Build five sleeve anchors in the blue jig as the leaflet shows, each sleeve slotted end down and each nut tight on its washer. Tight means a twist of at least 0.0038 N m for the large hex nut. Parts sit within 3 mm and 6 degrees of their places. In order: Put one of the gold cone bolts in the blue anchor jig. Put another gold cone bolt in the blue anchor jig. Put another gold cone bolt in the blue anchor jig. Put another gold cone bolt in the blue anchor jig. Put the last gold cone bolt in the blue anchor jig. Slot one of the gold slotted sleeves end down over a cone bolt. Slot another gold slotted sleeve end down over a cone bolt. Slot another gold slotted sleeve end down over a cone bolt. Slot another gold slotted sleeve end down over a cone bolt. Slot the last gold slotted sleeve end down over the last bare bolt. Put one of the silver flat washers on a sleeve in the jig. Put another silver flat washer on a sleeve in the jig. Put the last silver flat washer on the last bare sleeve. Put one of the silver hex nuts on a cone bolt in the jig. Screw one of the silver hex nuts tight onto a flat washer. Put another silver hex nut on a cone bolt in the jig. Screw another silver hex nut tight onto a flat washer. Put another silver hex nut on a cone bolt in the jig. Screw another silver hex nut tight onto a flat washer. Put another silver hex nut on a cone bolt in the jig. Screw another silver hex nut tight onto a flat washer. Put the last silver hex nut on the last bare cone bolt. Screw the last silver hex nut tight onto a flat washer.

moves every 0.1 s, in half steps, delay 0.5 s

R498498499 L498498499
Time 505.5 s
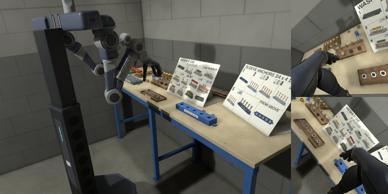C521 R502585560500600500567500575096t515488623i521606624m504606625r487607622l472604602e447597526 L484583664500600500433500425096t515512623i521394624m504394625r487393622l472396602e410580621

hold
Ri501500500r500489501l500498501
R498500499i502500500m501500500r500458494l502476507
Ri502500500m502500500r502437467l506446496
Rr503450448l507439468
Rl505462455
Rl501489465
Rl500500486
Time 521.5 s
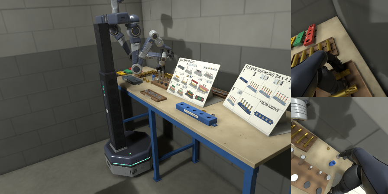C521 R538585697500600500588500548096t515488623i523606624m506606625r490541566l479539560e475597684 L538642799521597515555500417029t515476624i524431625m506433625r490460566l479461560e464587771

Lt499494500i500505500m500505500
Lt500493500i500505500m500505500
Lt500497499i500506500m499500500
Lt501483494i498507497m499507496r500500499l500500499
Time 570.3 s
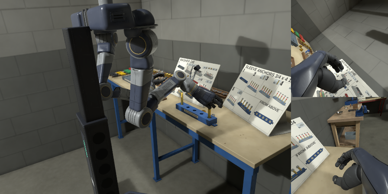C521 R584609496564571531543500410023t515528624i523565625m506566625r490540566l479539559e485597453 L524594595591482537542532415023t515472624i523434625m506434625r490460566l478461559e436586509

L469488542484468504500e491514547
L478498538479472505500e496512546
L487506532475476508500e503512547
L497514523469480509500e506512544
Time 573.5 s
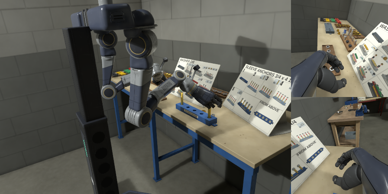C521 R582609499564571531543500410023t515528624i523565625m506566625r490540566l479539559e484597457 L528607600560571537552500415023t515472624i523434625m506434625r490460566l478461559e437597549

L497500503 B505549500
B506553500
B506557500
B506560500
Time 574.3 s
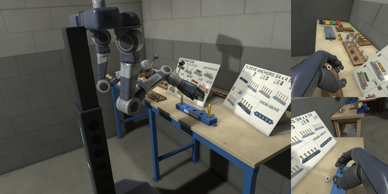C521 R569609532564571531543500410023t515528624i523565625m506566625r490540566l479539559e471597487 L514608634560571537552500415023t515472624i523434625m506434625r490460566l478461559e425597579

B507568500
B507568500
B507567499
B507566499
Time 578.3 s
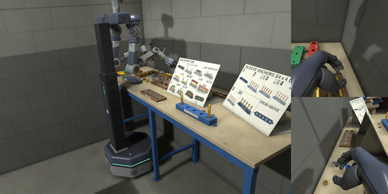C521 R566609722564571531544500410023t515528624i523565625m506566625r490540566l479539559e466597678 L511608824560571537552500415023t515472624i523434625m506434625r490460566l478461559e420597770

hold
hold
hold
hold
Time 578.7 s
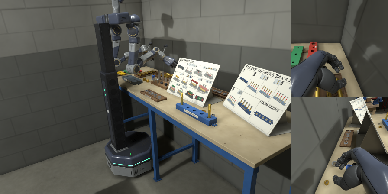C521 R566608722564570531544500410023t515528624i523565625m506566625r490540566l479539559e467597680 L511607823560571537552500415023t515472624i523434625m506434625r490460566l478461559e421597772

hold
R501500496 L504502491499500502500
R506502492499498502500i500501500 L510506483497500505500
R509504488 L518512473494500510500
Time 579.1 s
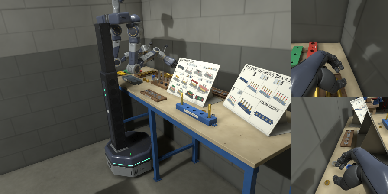C521 R567609723564571531544500410023t515528624i523565625m506566625r490540566l479539559e468597679 L512608824560571537552500415023t515472624i523434625m506434625r490460566l478461559e422597772

R512502483499496504500 L528516461491500514500
R517504476497494507500 L535520447490502517500
R522506470496494507500 L539524439488502519500
R524506470496494507500 L541528437487500522500
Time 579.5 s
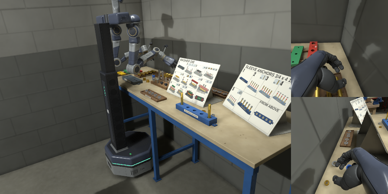C521 R567609722563571531544500410023t515528624i523565625m506566625r490540566l479539559e468597679 L512608823559572536552500415023t515472624i523434625m506434625r490460566l478461559e422597772

R522506472497492505500t500499500m500501500 L542530435485500522500
R519506477497494505500 L543528437485502522500
R514504482497496505500 L542526441487502522500
R509502486 L539528446487500522500e567480478
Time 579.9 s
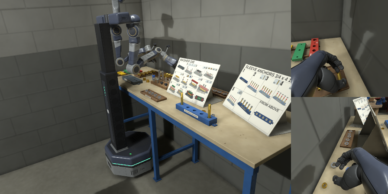C521 R571611717558575532547500412023t515528624i523566625m506566625r490540566l479539559e468597680 L520614811549582530552500415023t515472624i523434625m506434625r490460566l478461559e435597776

R504502491499498502500 L534530453486500520500e556480466
L528532463488502517500e544482467
L523532476491502514500
L522534487491502512500e532482478
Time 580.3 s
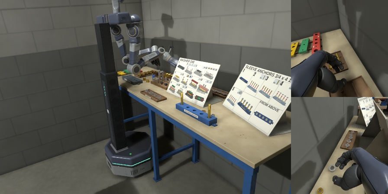C521 R575612712554578532551500414024t515527624i523566625m506567625r490540566l479539559e469597680 L528620798536590522551500414023t515472624i523434625m506434625r490460566l478461559e447595778

L519534493492500510500
L515530494494500508500e526484478
R498500499 L512522497494500508500
L505516497495502505500e517488484
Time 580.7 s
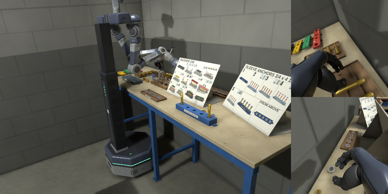C521 R576613711552579532552500415025t514527624i523566625m506567625r490540566l479539559e470597680 L535627788522596514551501414023t515472624i523434625m506434625r490460566l478461559e460590772

L502510500499502502500
L500504500
L498500500500500500500
hold
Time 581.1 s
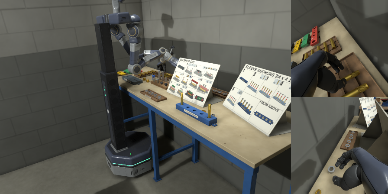C521 R576613711552579532552500415025t514527624i523566625m506567625r490540566l479539559e470597680 L539635786514599509551500414023t515472624i523434625m506434625r490460566l478461559e467586767

L498498500
hold
L498502500
L498506500e504498489
L500510500500498500500
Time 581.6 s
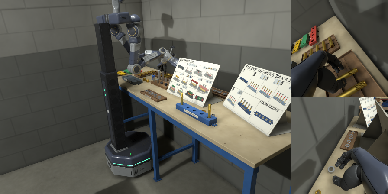C521 R576613711552579532552500415025t514527624i523566625m506567625r490540566l479539559e470597680 L540637786512599507550500414023t515472624i523434625m506434625r490460566l478461559e469585765

L500514498
L500516500
L500516500
L500514500
L498510500
L498506500
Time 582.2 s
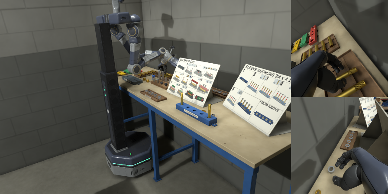C521 R576613711552579532552500415025t514527624i523566625m506567625r490540566l479539559e470597680 L540639786512599507551500414023t515472624i523434625m506434625r490460566l478461559e470584763

L496506501
hold
hold
Lt500494500i500504500m500505500
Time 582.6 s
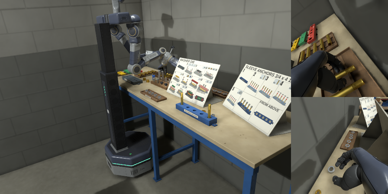C521 R576613711552579532552500415025t514527624i523566625m506567625r490540566l479539559e470597680 L540642786512599507551500414023t515472624i523434625m506434625r490460566l478461559e471583763

hold
Li500504500
Lt500496500i500504500m500505500
Lt500496500i500505500m500505500
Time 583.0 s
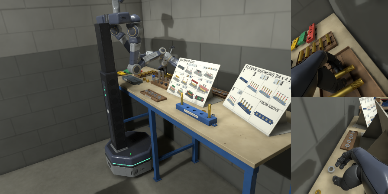C521 R576613711552579532552500415025t514527624i523566625m506567625r490540566l479539559e470597680 L540643786512599507551500414023t515472624i523434625m506435625r490460566l478461559e471583763

Lt500499500i500501500m500501500
Lt500494498i500502499m500502499r500500499
Lt501488496i499504498m499504498r500500497l501500497
Lt501486495i499506498m499506497
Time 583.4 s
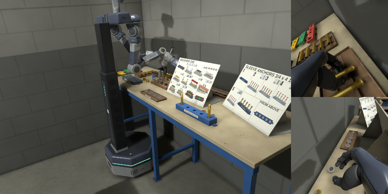C521 R576613711552579532552500415025t514527624i523566625m506567625r490540566l479539559e470597680 L540643786512599507551500414014t515467624i524438625m506438625r490460566l478461559e471583763

Lr500500497
Lt501487496i499508498m500507498r500500497l501500498
Lm500507498l501500498
Lr500500497l500500498
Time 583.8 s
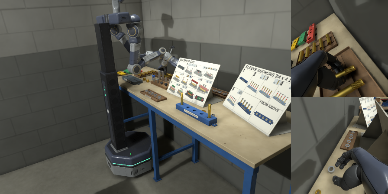C521 R576613711552579532552500415025t514527624i523566625m506567625r490540566l479539559e470597680 L540643786512599507551500414012t515466624i524439625m507439625r490460565l478461559e471583763

Ll500500498
Lr500499497l500500498
hold
L500498498t502486495r500499498l500499498
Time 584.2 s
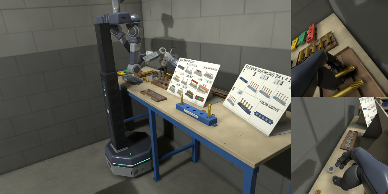C521 R576613711552579532552500415025t514527624i523566625m506567625r490540566l479539559e470597680 L540643786512599507551500414010t515465624i524440625m506440625r490460561l480461555e471583763

L500494500
L498490500
L498486500t502487496m499508497r499499499l500499499
L498482500t502491497i499505498m499505497
L498476500
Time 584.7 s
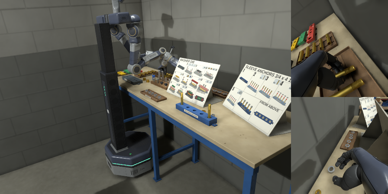C521 R576613711552579532552500415025t514527624i523566625m506567625r490540566l479539559e470597680 L540643786512599507551500414010t515465624i524440625m506440625r490459558l479461553e471583763

L496470501m500505498r500499499l500499500
L493466504501500496500t501489496
L490464509504500493500t502487496i499506498m500506498
L483460514507500488500t502486496i499507498m500507497
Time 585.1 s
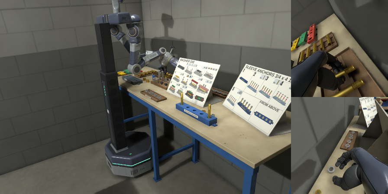C521 R576613711552579532552500415025t514527624i523566625m506567625r490540566l479539559e470597680 L541642786512599507551500414010t515465624i524440625m506440626r490458557l479459551e471584763

L478456521512502481500
L470456530513502476500
L464458537514500474500
L458460547515500476500
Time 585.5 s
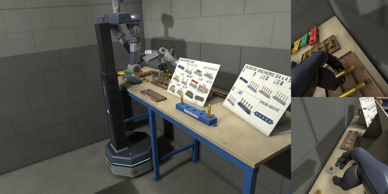C521 R576613711552579532552500415025t514527624i523566625m506567625r490540566l479539559e470597680 L540634787515599508551500414010t515465624i524440625m506440625r490457556l478458551e468585763

L455464554512502481500
R497498503 L452468558510502483500
R497500505 L447472564510500483500
R493502512499500502500 L446472566510500483500
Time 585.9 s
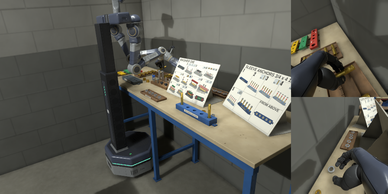C521 R576613711552579532552500415025t514527624i523566625m506567625r490540566l479539559e470597680 L536625792529594516550499413010t515465624i524440625m507440625r490457556l478458551e459590765

R485504524497500505500 L446474566510500483500
R477508544496500507500 L445474564509500486500
R471514562492498510500 L445474564509500486500
R467516571491498512500 L446472566508500484500
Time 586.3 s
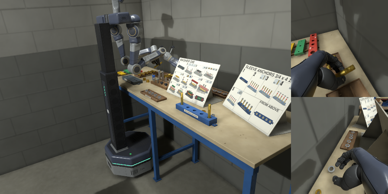C521 R576613711552579532552500415025t514527624i523566625m506567625r490540566l479539559e470597680 L526618805543587523549499413010t515465624i524440625m507440625r490457556l478458551e445595769

R464516574491500514500 L447472564510500483500
R462516575491500514500 L450474559511500485500
R460516577491500514500e574484544 L457476553507500488500
R461516579493498516500e546486565 L464480541506500490500
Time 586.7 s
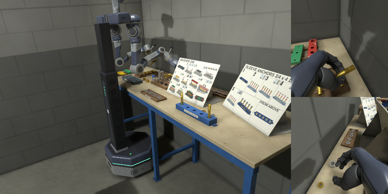C521 R573614719549582530552500415025t514527624i523566625m506567625r490540566l479539559e475597677 L515612820553580529548499413010t515465624i524440625m507440625r490457556l478458551e429597772

R459516581493498516500e529488573 L473486527504500493500
R460518577491498514500e520486575 L485492514
R463520572491498514500e510484576
R471522562493498514500e504482569 L498496500502500500500
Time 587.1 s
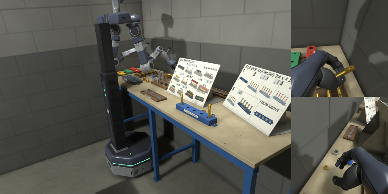C521 R565619735541588524553499415025t514527624i523566625m506567625r490540566l479539559e497595676 L505606834562571533548499412010t515465624i524440625m507440625r490457556l478458551e416596772

R479526552493498514500e502482559 L500498498
R486530538493498514500e497484550
R494534528493500512500
R498534519493500512500e494488536
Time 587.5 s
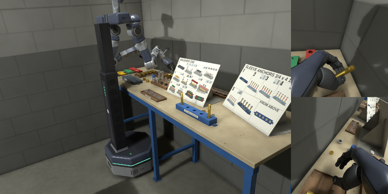C521 R556623753530594518553499415025t514527624i523566625m506567625r490540566l479539559e505592692 L500603840565567535548499412010t515465624i524440625m507440625r490457556l478458551e411595770

R501530514494498512500
R500524510496498509500e489492525
R499514506
R496508501499500502500
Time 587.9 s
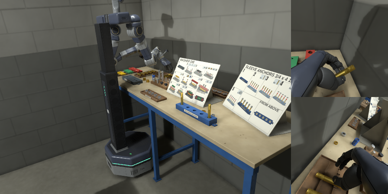C521 R552630763520597512554499416025t514527624i523566625m506567625r490540566l479539559e505588705 L500603840565567535548500412010t515465624i524440625m507440625r490457556l478458551e411595770

R500502498
hold
hold
hold
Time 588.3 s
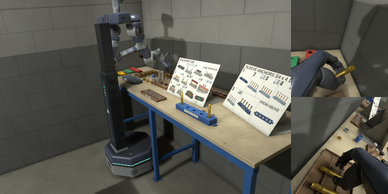C521 R552637767512599508554500416025t514527624i523566625m506567625r490540566l479539559e503585713 L501603840565567535548500412010t515465624i524440625m507440625r490457556l478458551e411595770

hold
L499498496
R501500496
L499498496
L499498496
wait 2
R500500498
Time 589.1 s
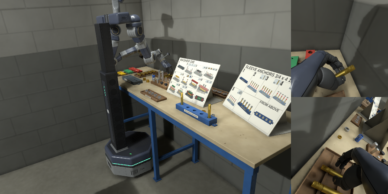C521 R552637767512599507554500416025t514527624i523566625m506567625r490540566l479539559e504585713 L500603840565567535548500412010t515465624i524440625m507440625r490457556l478458551e411595770

R500504500499500502500e492498508
R500510500
R498514500499500502500
R500514500499500502500e493496512
R500516498499500502500
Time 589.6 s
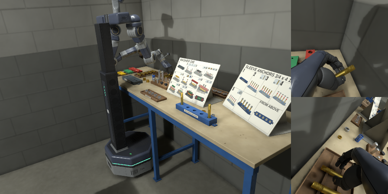C521 R552637767512599507554500416025t514527624i523566625m506567625r490540566l479539559e504585713 L501603840565567535548500412010t515465624i524440625m507440625r490457556l478458551e411595770

R498514499
R498510499e493498506
R500506498
R499504496
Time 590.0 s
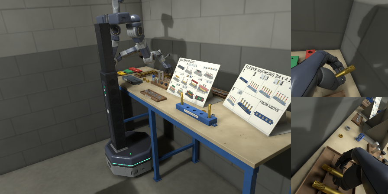C521 R553640767509599506554500416025t514527624i523566625m506567625r490540566l479539559e502585716 L501604840565567535548500412010t515465624i524440625m507440625r490457556l478458551e411595770

Re495500503
hold
hold
hold
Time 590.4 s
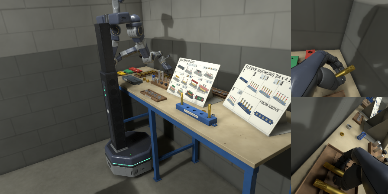C521 R552643767509599505554500416025t514527624i523566625m506567625r490540566l479539559e501584717 L501603840565567535548500412010t515465624i524440625m507440625r490457556l478458551e411595770

Rt501505500i500495500m500495500
hold
Rt500505500i500495500m500495500
Rt500504500i500495500m500495500
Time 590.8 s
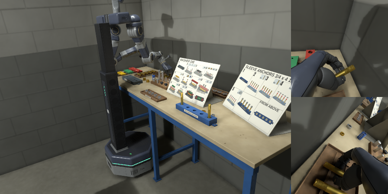C521 R552643767509599505554500416025t514527624i523566625m506567625r490540566l479539559e500584717 L501603840565567535548500412010t515465624i524440625m507440625r490457556l478458551e411595770

Rt500504500i500495500m500495500
Rt500502500i500499500m500495500
Rt500503499i500498499m500499499
Rt501509497i499496498m500497498r500500499l500500499
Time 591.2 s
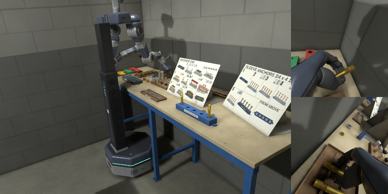C521 R552643767509599505554500416016t515531624i523562625m506563625r490540566l479539559e500584717 L501604840565567535548500412010t515465624i524440625m507440625r490457556l478458551e411595770

Rt501514496i499493498m499495497r500500497l501500497
Rt501515495i499493498m499493497
R500498498r500500497l501501497
Ri499492497r500500497l501500498
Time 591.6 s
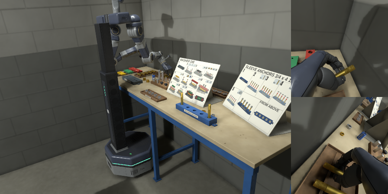C521 R553643767509599505554500416012t515532625i524560626m506559626r490540566l479539559e500584717 L501603840565567535548500412010t515465624i524440625m507440625r490457556l478458551e411595770

R500496498l500500498
R500492498r500500497l500500498e493500506
R500490498
R497486497r500501497l500501498
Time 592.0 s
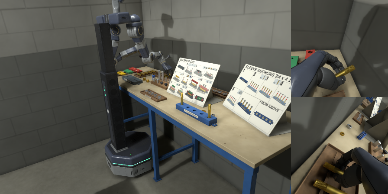C521 R552643767509599505554500416010t515534624i524559625m506559625r490540563l479539557e500584717 L501604840565567535548500412010t515465624i524440625m507440625r490457556l478458551e411595770

R500482498e491500504
R500478498
R498472499r499501499l500501499
R499468494501500498500e488502501
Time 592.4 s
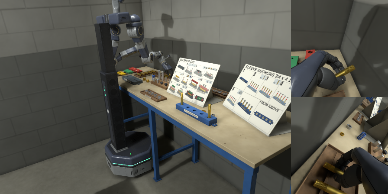C521 R553642767509599505554500416009t515534624i524558625m506559625r491540559l479540554e499585718 L501604840565567535548500412010t515465624i524440625m507440625r490457556l478458551e411595770

R500466492503500495500
R499464488506500490500t502514495r500501499l500501499e479512489
R500462484510502483500
R501460477513502478500
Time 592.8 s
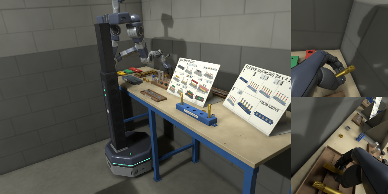C521 R553639767509599505554500416009t515534624i524558625m506559625r491541557l479540552e497585718 L501603840565567535548500412010t515465624i524440625m507440625r490457556l478458551e411595770

R501460471514502474500
R504460464516502474500
R506458455516504474500 Lt503487496m499508496
R510458444514504474500
